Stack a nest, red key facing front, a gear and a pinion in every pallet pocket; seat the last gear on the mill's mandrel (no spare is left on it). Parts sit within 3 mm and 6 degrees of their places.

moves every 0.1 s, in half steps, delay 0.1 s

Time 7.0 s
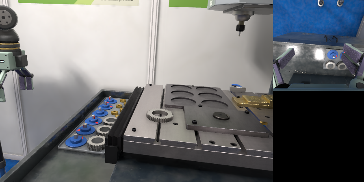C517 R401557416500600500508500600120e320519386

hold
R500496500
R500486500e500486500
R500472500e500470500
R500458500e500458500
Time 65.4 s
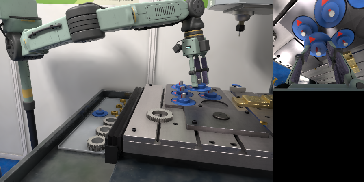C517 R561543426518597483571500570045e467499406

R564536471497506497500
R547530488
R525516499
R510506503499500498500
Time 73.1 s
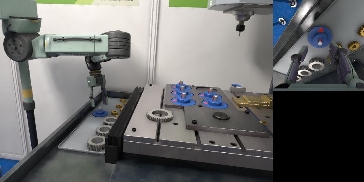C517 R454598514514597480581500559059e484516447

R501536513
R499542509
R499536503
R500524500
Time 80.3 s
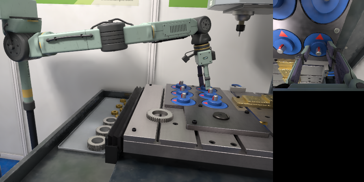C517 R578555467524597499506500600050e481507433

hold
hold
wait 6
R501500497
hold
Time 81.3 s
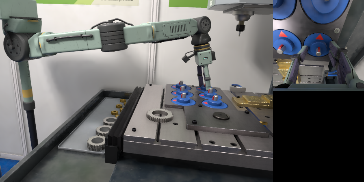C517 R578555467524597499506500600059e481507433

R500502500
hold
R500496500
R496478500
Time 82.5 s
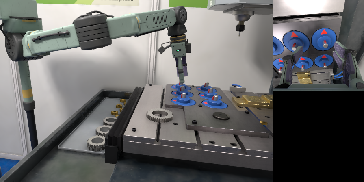C517 R545547466519598503527491596089e467504405

R387500497511528513500
R387502497511528513500
R385506495511528513500
R388508494510528513500
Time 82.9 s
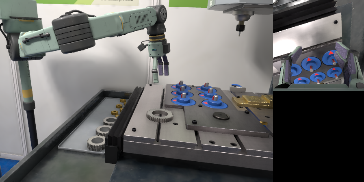C517 R525547465515599507544487589089e459504395

R386510495510528515500
R389512496510528515500
R388518494510528513500
R390524493508526514500
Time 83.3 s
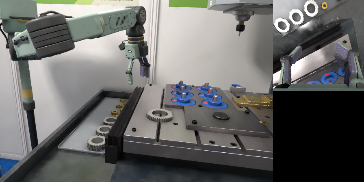C517 R501550464508599512562486577089e448506384

R394534492508526516500
R405554492508528516500
R419572491508528514500
R436588490506528515500
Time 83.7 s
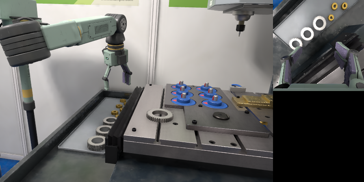C517 R480559462502599516577489563089e435510376

R456596491506526515500
R470606494506526515500
R480608497506526515500
R487606499505522513500e484560498
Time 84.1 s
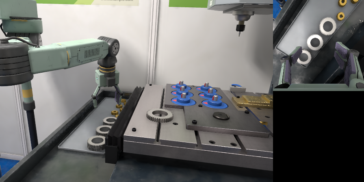C517 R471580460495598520589495546089e427521371

R491598499503518507500e488556502
R496578500500510504500e494542502
R498552501501504502500e497528503
R500526500e499512503
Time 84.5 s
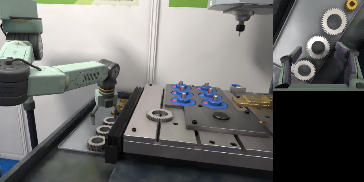C517 R470599460491597523593500536089e424533371

Re498506501
hold
hold
R501514497
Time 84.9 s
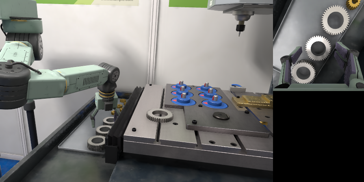C517 R470601460491597523593500536089e424535372

R500528496
R500528496
R501520497
R500512500
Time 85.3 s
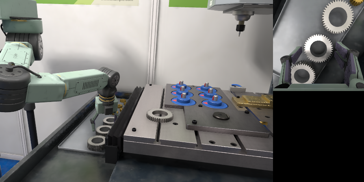C517 R470606459491597523593500536089e423536372

R500506500
R500502500
hold
R500500500498500501480
hold
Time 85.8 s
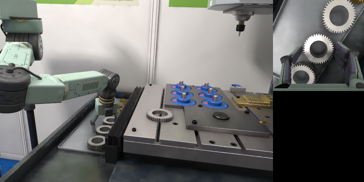C517 R470607459491597523593500536089e423537372

R500500500500500500500
hold
hold
hold
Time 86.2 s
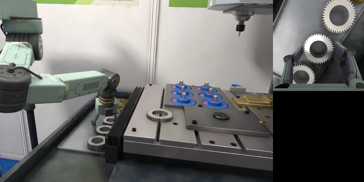C517 R470607459491597523593500536081e424537372

hold
hold
R500476500
R500450500500502500500
R502420499500508500500
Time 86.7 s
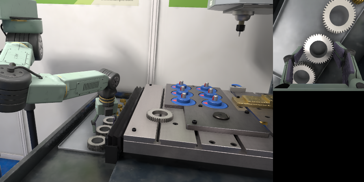C517 R470605459491597523593500536081e424536372

R504398500500514500500e497458493
R507386502500522500500
R510388503500528500500
R519386504500534500500
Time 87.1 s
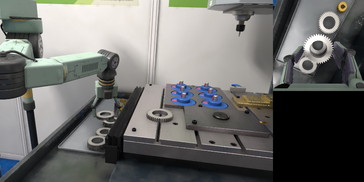C517 R471586460494597523596500526081e423527371

R526388505501536502500
R537396507501536502500
R550402508500536500500
R570416509500536500500
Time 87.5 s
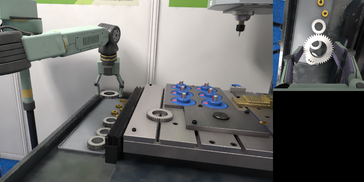C517 R476562460499597524600500501081e426514371

R588436511502536499500
R602456510502536499500
R611470509499536498500
R614480507499536498500
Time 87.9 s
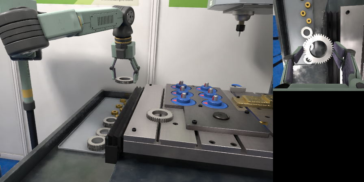C517 R496547463506597523596501471081e439501380

R614486505499536498500
R613490503499536498500
R615494503499536498500
R613498503499536498500
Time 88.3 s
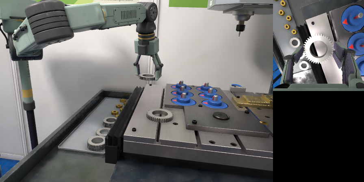C517 R520545464511597520585501448081e452497390

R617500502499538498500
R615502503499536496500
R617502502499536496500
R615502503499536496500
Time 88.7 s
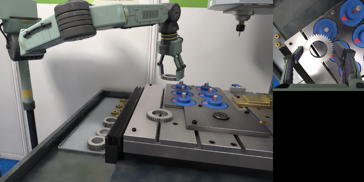C517 R541545465515597517571501429081e461497400

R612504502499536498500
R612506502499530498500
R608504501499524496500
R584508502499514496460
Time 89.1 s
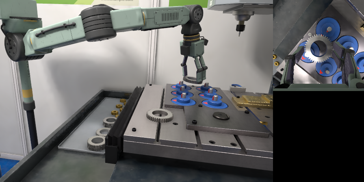C517 R565545466518597513551502414071e474498419

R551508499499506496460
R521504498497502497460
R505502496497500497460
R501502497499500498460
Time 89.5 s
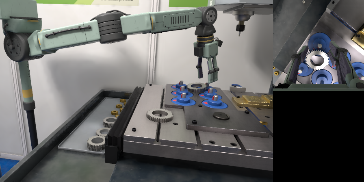C517 R577546467520597511545501411055e480500433

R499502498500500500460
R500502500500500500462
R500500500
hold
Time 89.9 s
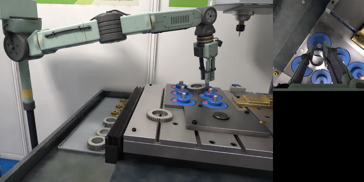C517 R577546467521597511545501411015e479500433

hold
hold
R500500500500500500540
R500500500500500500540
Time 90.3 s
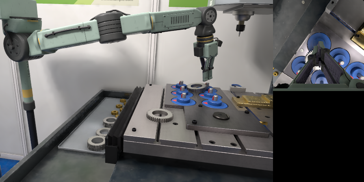C517 R577546467521597511545500411000e479500433

R500500500500500500540
R500500500500500500540
R500500500500500500540
R500500500500500500540
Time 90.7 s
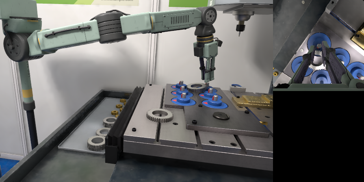C517 R577546467521597511545500411023e479500433

R500500500500500500540
R500500500500500500540
R500500500500500500539
hold
